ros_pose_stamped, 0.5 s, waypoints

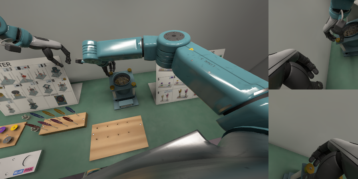R 601 -20 157, 2 0 -100, 85 -53 1, 30, tips 15 25 124, 21 69 125, 4 69 125. L 634 189 253, 0 0 -100, -59 80 0, 19, tips 15 -30 125, 21 -64 126, 4 -64 125. Base. Head -19 53. Camera 154 -24 535, 57 -20 -80, -33 -95 0
right_pose: {position: {x: 0.6005, y: -0.0205, z: 0.1570}, orientation: {x: 0.875, y: 0.485, z: 0.006, w: 0.005}}
right_gripper: {position: 0.0297}
right_thumb: {thumb_x: 0.0149, thumb_y: 0.0246, thumb_z: 0.1241}
right_index: {index_x: 0.0212, index_y: 0.0691, index_z: 0.1250}
right_middle: {middle_x: 0.0037, middle_y: 0.0694, middle_z: 0.1249}
left_pose: {position: {x: 0.6338, y: 0.1892, z: 0.2532}, orientation: {x: -0.313, y: 0.950, z: 0.000, w: 0.001}}
left_gripper: {position: 0.0194}
left_thumb: {thumb_x: 0.0150, thumb_y: -0.0298, thumb_z: 0.1245}
left_index: {index_x: 0.0212, index_y: -0.0643, index_z: 0.1258}
left_middle: {middle_x: 0.0037, middle_y: -0.0641, middle_z: 0.1251}
base: {forward: 0.0000, left: 0.0000, turn_left: 0.000}
head: {pan: -0.331, tilt: 0.921}

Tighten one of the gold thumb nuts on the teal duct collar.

right_pose: {position: {x: 0.6004, y: -0.0206, z: 0.1592}, orientation: {x: 0.774, y: 0.633, z: 0.012, w: 0.005}}
right_gripper: {position: 0.0296}
right_thumb: {thumb_x: 0.0152, thumb_y: 0.0243, thumb_z: 0.1241}
right_index: {index_x: 0.0212, index_y: 0.0690, index_z: 0.1250}
right_middle: {middle_x: 0.0037, middle_y: 0.0689, middle_z: 0.1249}
left_pose: {position: {x: 0.6341, y: 0.1892, z: 0.2527}, orientation: {x: -0.312, y: 0.950, z: -0.001, w: 0.000}}
left_gripper: {position: 0.0195}
left_thumb: {thumb_x: 0.0150, thumb_y: -0.0299, thumb_z: 0.1245}
left_index: {index_x: 0.0212, index_y: -0.0647, index_z: 0.1258}
base: {forward: 0.0001, left: 0.0000, turn_left: 0.000}
head: {pan: -0.329, tilt: 0.921}
